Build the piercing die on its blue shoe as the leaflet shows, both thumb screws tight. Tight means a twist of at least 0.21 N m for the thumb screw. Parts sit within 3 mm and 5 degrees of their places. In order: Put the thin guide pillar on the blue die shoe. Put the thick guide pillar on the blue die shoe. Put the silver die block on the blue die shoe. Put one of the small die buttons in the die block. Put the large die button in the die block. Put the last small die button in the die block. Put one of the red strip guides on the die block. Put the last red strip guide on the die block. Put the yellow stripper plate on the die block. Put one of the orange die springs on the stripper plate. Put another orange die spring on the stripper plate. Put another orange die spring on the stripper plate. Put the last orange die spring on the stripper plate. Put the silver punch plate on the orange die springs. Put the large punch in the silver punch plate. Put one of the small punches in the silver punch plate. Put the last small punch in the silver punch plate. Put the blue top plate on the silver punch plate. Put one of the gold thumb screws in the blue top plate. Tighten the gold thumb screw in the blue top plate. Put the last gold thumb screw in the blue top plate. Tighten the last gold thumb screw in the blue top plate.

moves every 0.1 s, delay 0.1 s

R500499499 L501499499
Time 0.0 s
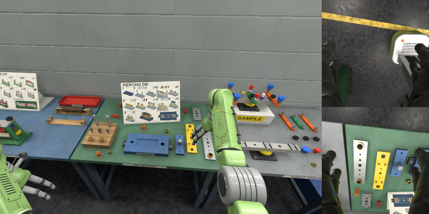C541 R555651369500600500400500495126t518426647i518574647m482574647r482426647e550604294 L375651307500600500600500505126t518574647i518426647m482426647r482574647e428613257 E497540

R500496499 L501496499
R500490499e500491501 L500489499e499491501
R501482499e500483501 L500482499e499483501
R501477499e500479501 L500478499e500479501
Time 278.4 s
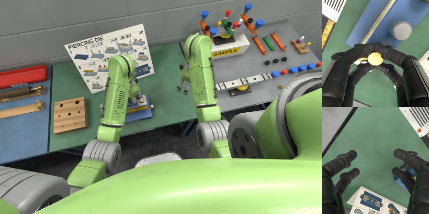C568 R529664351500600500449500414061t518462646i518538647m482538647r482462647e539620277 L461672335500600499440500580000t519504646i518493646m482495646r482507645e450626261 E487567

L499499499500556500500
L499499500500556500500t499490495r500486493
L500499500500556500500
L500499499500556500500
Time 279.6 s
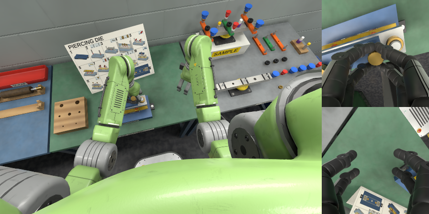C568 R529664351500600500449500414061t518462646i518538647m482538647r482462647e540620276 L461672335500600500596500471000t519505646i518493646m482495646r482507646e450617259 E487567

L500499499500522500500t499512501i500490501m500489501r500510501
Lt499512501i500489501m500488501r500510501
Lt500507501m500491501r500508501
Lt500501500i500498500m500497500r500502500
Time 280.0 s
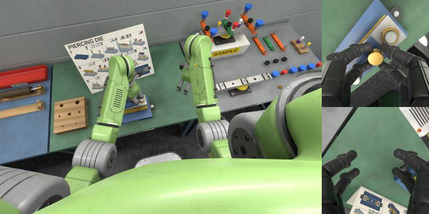C568 R529664351500600500449500414061t518462646i518538647m482538647r482462647e539620277 L461672335500600500583500444018t518517646i518484646m482484646r482516646e450616259 E487567

L500499499500487500500
L500499499500465500500m500501500r500499500
L500499499501450500500m500501500
L500501498500445500500
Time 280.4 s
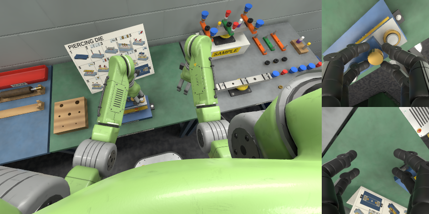C568 R529664351500600500449500414061t518462646i518538647m482538647r482462647e539620276 L461672335500600500597500474019t518517646i518483646m482484646r482517646e450618259 E487567

L499500498500444500500
L499499499500444500500
L500500499500444500500
L500500499500444500500
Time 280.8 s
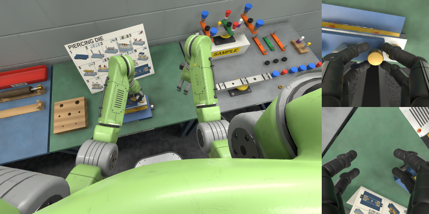C568 R529664351500600500449500414061t518462646i518538647m482538647r482462647e540620277 L461672335500600500584500554018t518517646i518483646m482483646r482517646e450621260 E487567

L500500498500444500500
L499499499501445500500
L500499499500445500500
L500500499500444500500
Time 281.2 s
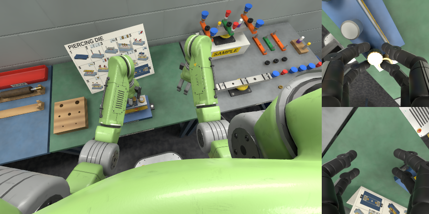C568 R529664351500600500449500414061t518462646i518538647m482538647r482462647e539620276 L461672335500600500517500598018t518517646i518483646m482483646r482517646e450625260 E487567

L500500499500444500500
L500500499500444500500
L500499499500444500500
L500499499500444500500
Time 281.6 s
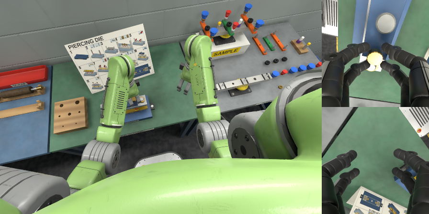C568 R529664351500600500449500414061t518462646i518538647m482538647r482462647e540620276 L461672335500600500439500579018t518517646i518483646m482483646r482517646e450628261 E487567

L500500498500444500500
L500500499500445500500
L500499499499445500500
L499499499500445500500
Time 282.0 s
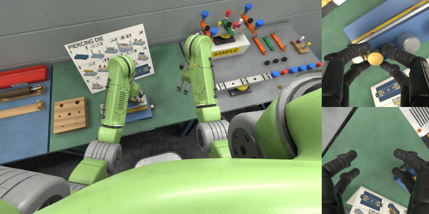C568 R529664351500600500449500414061t518462646i518538647m482538647r482462647e540620277 L462672335500600500400500509018t518517646i518483646m482483646r482517646e450631262 E487567

L499500499500444500500
L500500499500444500500
L500499499500444500500
L500500498500445500500
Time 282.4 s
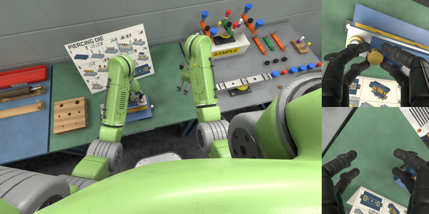C568 R529664351500600500449500414061t518462646i518538647m482538647r482462647e539620276 L462672335500600500427500432018t518517646i518483646m482483646r482515646e450633263 E487567

L499499498500445500500
L499499499501444500500
L500500499501444500500
L500499499500445500500
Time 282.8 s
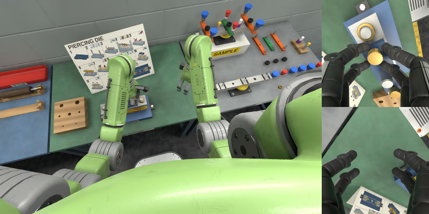C568 R529664351500600500449500414061t518462646i518538647m482538647r482462647e540620276 L461672335500600500501500400018t518517646i518483646m482483646r482517646e450636263 E487567

L500499499500445500500t500495500i500504500m500504500r500496500
L500500499500444500500
L500499499500457500500t500495500i500504500m500505500r500496500
L500499499500479500500t500495500i500505500m500505500r500496500
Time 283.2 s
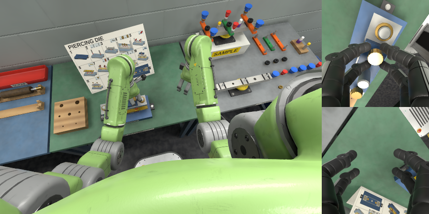C568 R529664351500600500449500414061t518462646i518538647m482538647r482462647e539620276 L461672335500600500573500431011t518513646i518486646m482486646r482514646e450637264 E487567

Lt500495500m500505500r500496500
Lt500495500i500505500m500505500r500496500
Lt500501500i500505500m500500499r500495500
L499499499500513500500i500502500m500499500r500501500
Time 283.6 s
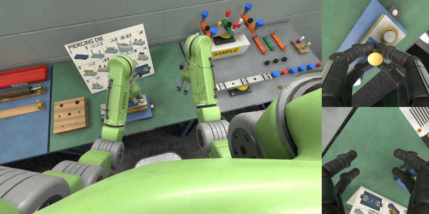C568 R529664351500600500449500414061t518462646i518538647m482538647r482462647e539620276 L462672335500600500579500439002t518509647i518490647m482490647r482510647e450637264 E487567

L499499499500534500500t500495498i500506497m500507497r500494497
L500500499500550500500t500489496i500511494m500513495r500488494
L500500499500555500500t500487495i500516492m500517492r500483492
L500499499500556499500
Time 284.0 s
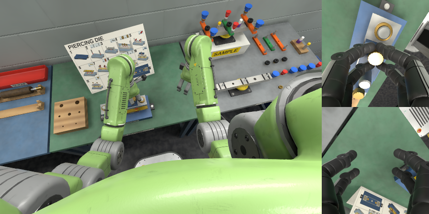C568 R529664351500600500449500414061t518462646i518538647m482538647r482462647e539620276 L461672335500600500537500407000t519506646i518493646m482493645r482508645e450636264 E487567

L500499499500556499500
L500499499500555500500m500514494
L500499499501556500500
L500499498500556500500
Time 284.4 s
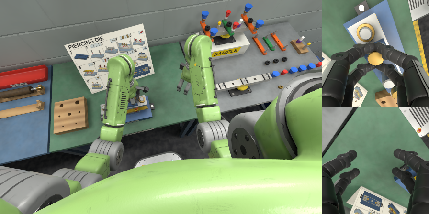C568 R529664351500600500449500414061t518462646i518538647m482538647r482462647e540620276 L462672335500600500457500410000t519505646i518493646m482495645r482507645e450634263 E487567

L499499498500556500500
L499499499500555500500
L499499498500555500500t499491495
L499499498500556500500
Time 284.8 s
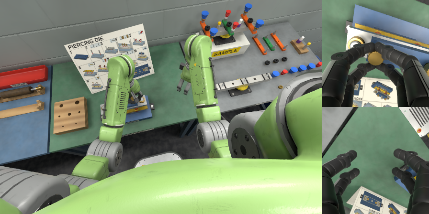C568 R529664351500600500449500414061t518462646i518538647m482538647r482462647e539620276 L461672335500600500404500471000t519505646i518493646m482495645r482507645e450632262 E487567

L499499499500556500500
L499499499500556500500
L499499499500556500500r500486494
L499499499500556500500
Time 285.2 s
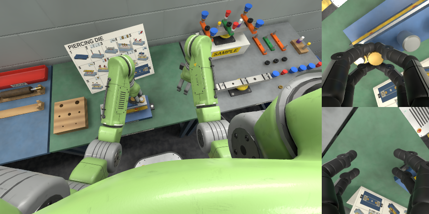C568 R529664351500600500449500414061t518462646i518538647m482538647r482462647e539620276 L461672335500600499414500551000t519505645i518493646m482495645r482507645e450629262 E487567

L499499499500556500500
L499499499501556500500r500486493
L499499499501555500500
L499499499500555500500
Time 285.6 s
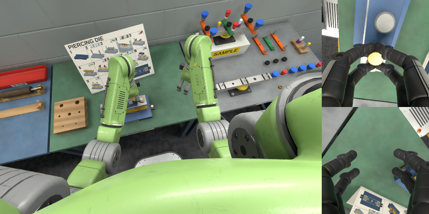C568 R529664351500600500449500414061t518462646i518538647m482538647r482462647e539620277 L461672335500600500480500598000t519505645i518493646m482495645r482507645e450627261 E487567

L499499500500556500500
L500499500500556500500
L500499499500556500500
L500499499500556500500
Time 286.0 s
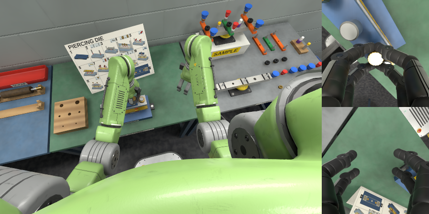C568 R529664351500600500449500414061t518462646i518538647m482538647r482462647e539620277 L461672335500600499558501582000t519505645i518493646m482495645r482507645e450623261 E487567

L500499500501556500500
L500499499501556499500
L500499499500556500500
L500499500500555500500t499493496i500513493m500511494r500488494
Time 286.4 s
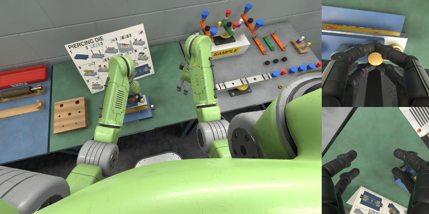C568 R529664351500600500449500414061t518462646i518538647m482538647r482462647e540620277 L461672335500600500599500512000t519505645i518493646m482495645r482507645e450620260 E487567

L500499499500555500500t499501499i500504497m500502498r500497498
L500499499500543500500t499509501i500494501m500492501r500506501
L500499499500522500500t499512501i500490501m500488501r500510501
Lt499512502i500489502m500487502r500511502
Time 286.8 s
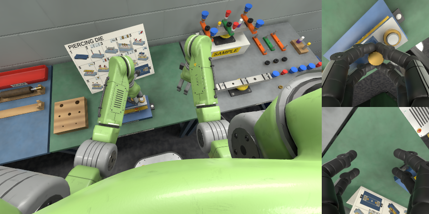C568 R529664351500600500449500414061t518462646i518538647m482538647r482462647e540620276 L461672335499600500584500446003t519510645i518491646m482492645r482509645e450617259 E487567

Li500493501r500509501
Lt500501500i500498500m500497500r500503500
L500500499500487500500m500501500r500499500
L500499499500465500500m500501500
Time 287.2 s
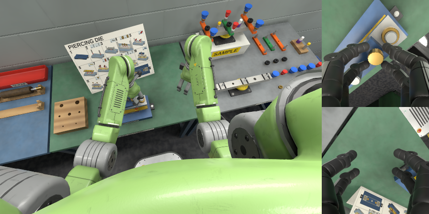C568 R529664351500600500449500414061t518462646i518538647m482538647r482462647e539620277 L461672335500600500584500446020t518518647i518482647m482482647r482519647e450618259 E487567

L500499499500450500500t500499500
L499500498500445500500
L499500498501444500500
L500499499501444500500
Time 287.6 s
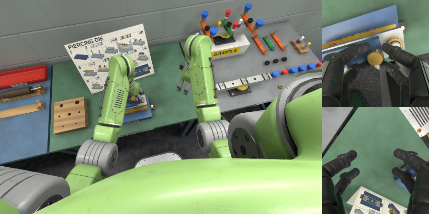C568 R529664351500600500449500414061t518462646i518538647m482538647r482462647e539620276 L461672335500600500599500516018t518517647i518483647m482483646r482517647e449621259 E487567

L500499499500444500500
L500500499500444500500
L499500499500444500500
L500500499500444500500
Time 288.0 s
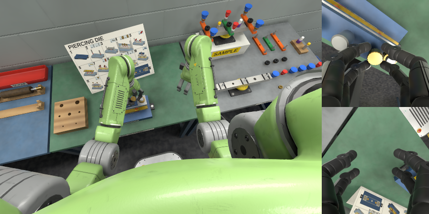C568 R529664351500600500449500414061t518462646i518538647m482538647r482462647e539620276 L461672335500600500555500583017t518517647i518484646m482483647r482517647e450625260 E487567

L500499499500444500500
L500500499500445500500
L499499499500445500500
L500499499500444500500
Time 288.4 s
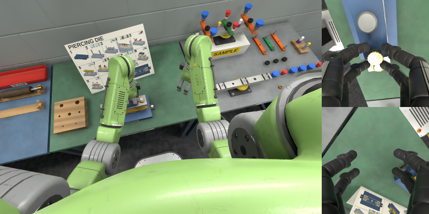C568 R529664351500600500449500414061t518462646i518538647m482538647r482462647e540620276 L461672335500600500476500597018t518517647i518483646m482483647r482517647e450628261 E487567

L500499499500444500500
L500500499500444500500
L500500499500444500500
L500499499500444500500
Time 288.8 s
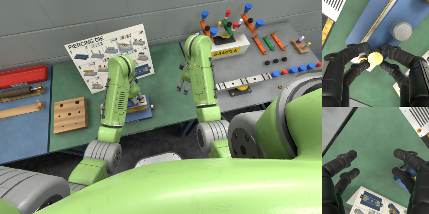C568 R529664351500600500449500414061t518462646i518538647m482538647r482462647e539620276 L461672335500600500412500547018t518517647i518483646m482483647r482517647e450631262 E487567

L500499499500445500500
L500499499500445500500
L500500499500445500500
L499500499500445500500
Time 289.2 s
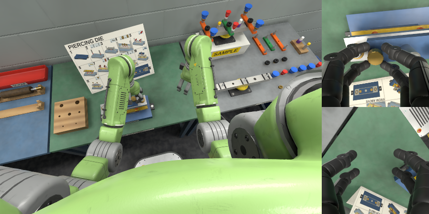C568 R529664351500600500449500414061t518462646i518538647m482538647r482462647e540620276 L461672335500600500406500467018t518517647i518483646m482483647r482517647e450633263 E487567

L500500499500444500500
L500500498500444500500r500501500
L499499498500444500500
L499499499500445500500
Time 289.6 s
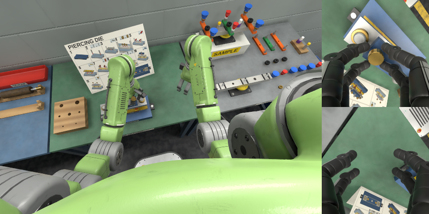C568 R529664351500600500449500414061t518462646i518538647m482538647r482462647e539620276 L461672335500600500460500408018t518517647i518483646m482483647r482516647e450635263 E487567

L500499499500444500500
L500499499501444500500
L500499499501444500500t500495500i500504500m500505500r500495500
L500500499500445500500
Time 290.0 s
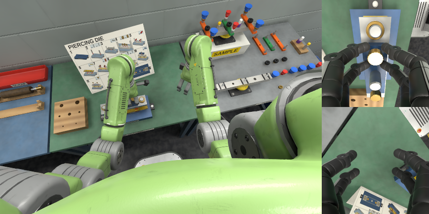C568 R529664351500600500449500414061t518462646i518538647m482538647r482462647e540620276 L461672335500600500541500409018t518517647i518483646m482483647r482517647e450637264 E487567

L500500499500457500500t500495500i500505500m500505500r500495500
L499499499500479500500t500495500i500505500m500505500r500495500
Lt500495500i500505500m500505500r500495500
Lt500495500i500505500m500505500r500499500
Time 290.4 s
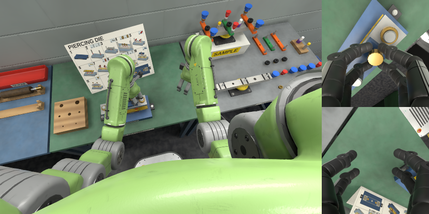C568 R529664351500600500449500414061t518462646i518538647m482538647r482462647e539620276 L461672335500600500580500440005t518510647i518489647m482489647r482511647e450637264 E487567

Lt500495500i500505500m500506500
L500500499500512500500t500497499i500503499m500504498r500495498
L500500499500534500500t500494496i500509495m500510495r500488495
L500500499500550500500t500490495i500514493m500514493r500483493
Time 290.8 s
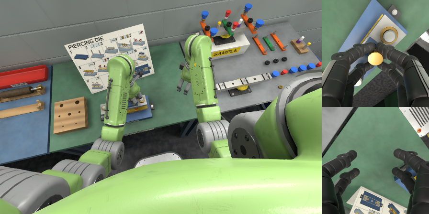C568 R529664351500600500449500414061t518462646i518538647m482538647r482462647e539620276 L461672335500600500571500430000t519507647i518492647m482493647r482510647e450637264 E487567

L500499499500556500500t500490495i500515493m500515493r500484493
L500498499500556500500t499489495i500515493m500515493r500483493
L500498499500555499500t499489495i500516492m500516492r500483492
L500499499500556499500
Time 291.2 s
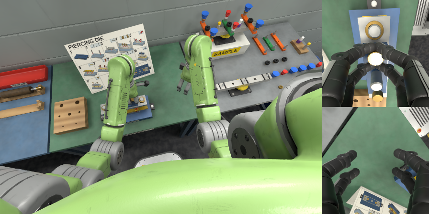C568 R529664351500600500449500414061t518462646i518538647m482538647r482462647e540620276 L461672335500600499497499400000t519505646i518493646m482495646r482507646e450636263 E487567

L500499499501556500500
L500499499501556500500
L500499499500556500500
L500499499500555500500
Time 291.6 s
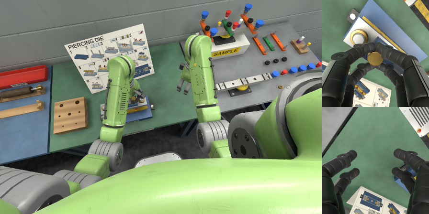C568 R529664351500600500449500414061t518462646i518538647m482538647r482462647e540620276 L461672335500600500424500435000t519505646i518493646m482495646r482506646e450634263 E487567

L500499499500555500500
L500499499500556500500
L500499499500556500500
L500498499500556500500
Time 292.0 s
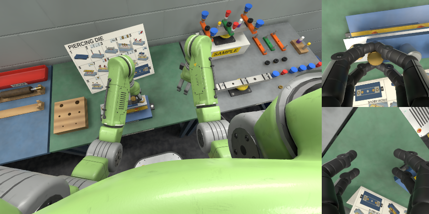C568 R529664351500600500449500414061t518462646i518538647m482538647r482462647e540620276 L461672335500600500401500512000t519505646i518493646m482495646r482506646e450631262 E487567

L499498499500555500500
L500499499500555500500
L500499499500556500500
L500499499500556500500
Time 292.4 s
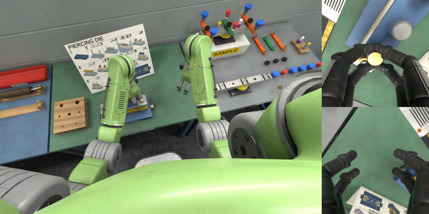C568 R529664351500600500449500414061t518462646i518538647m482538647r482462647e539620276 L461673335500600499441500581000t519504646i518493646m482495646r482506646e450629261 E487567

L499499499501556500500
L500499499501556500500
L500499499500556500500
L499498499500555500500
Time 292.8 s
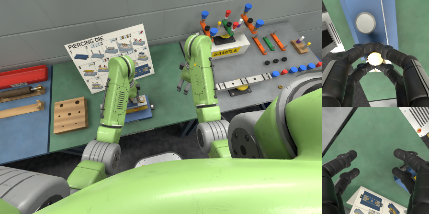C568 R529664351500600500449500414061t518462646i518538647m482538647r482462647e539620277 L461673335500600500520500598000t519504646i518493646m482495646r482506646e450626261 E487567

L499498499500556500500
L500499499500556500500
L500499499500556500500
L500499499500556499500
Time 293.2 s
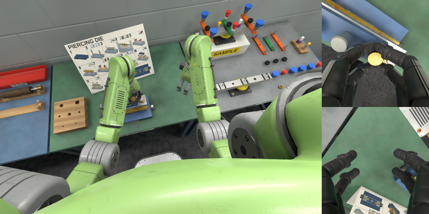C568 R529664351500600500449500414061t518462646i518538647m482538647r482462647e539620276 L461673335499600500586501552000t519504646i518493646m482495646r482506646e450623260 E487567

L500499499500556499500
L500499499500555500500t499492496i500514494m500513494r500486493
L500499499501555500500t499500498i500505497m500503497r500495497
L500499499501543500500t499509500i500494500m500492500r500506500
